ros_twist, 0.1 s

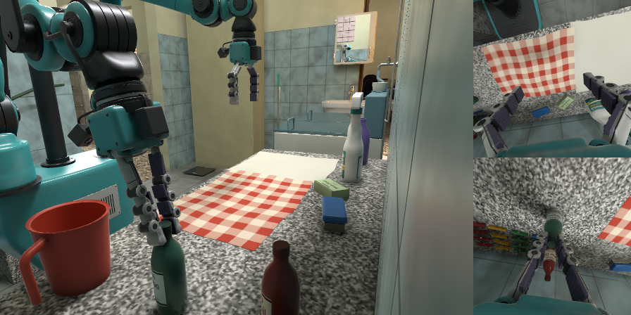R 579 -219 132, 26 0 -97, 0 100 0, 18. L 458 281 253, 0 0 -100, 0 100 0, 116. Camera 835 -479 317, -46 85 -26, 88 47 -3

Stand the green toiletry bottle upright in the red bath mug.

right_twist: {linear: {x: -0.010, y: -0.009, z: 0.138}, angular: {x: 0.00, y: 0.00, z: 0.00}}
right_gripper: {position: 0.000}
left_twist: {linear: {x: 0.000, y: 0.000, z: 0.000}, angular: {x: 0.00, y: 0.00, z: 0.00}}
left_gripper: {position: 0.116}
